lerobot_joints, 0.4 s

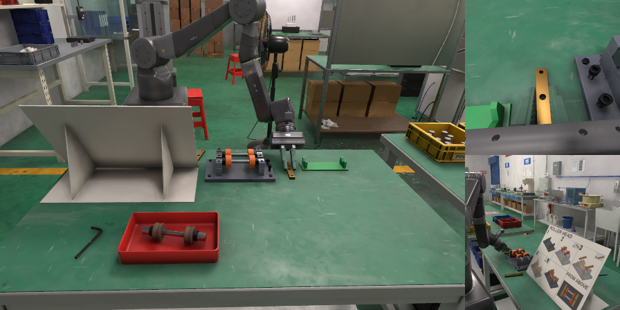R joints -59 73 84 -96 46 -29, 512 457 18, 78 -8 -62, -11 -99 0, 17. Torso joints 532. Base. Camera 1335 141 504, -88 13 -46, 14 99 2
{"j1.pos": -59.0, "j2.pos": 73.3, "j3.pos": 84.3, "j4.pos": -95.9, "j5.pos": 45.7, "j6.pos": -28.6, "grip.pos": 16, "t1.pos": 532.2, "forward.pos": 0.0, "left.pos": 0.0, "turn_left.pos": 0.0}

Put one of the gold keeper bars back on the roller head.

{"j1.pos": -58.8, "j2.pos": 68.3, "j3.pos": 87.5, "j4.pos": -94.3, "j5.pos": 45.5, "j6.pos": -31.1, "grip.pos": 0, "t1.pos": 532.3, "forward.pos": 0.0, "left.pos": -0.1, "turn_left.pos": 0.0}
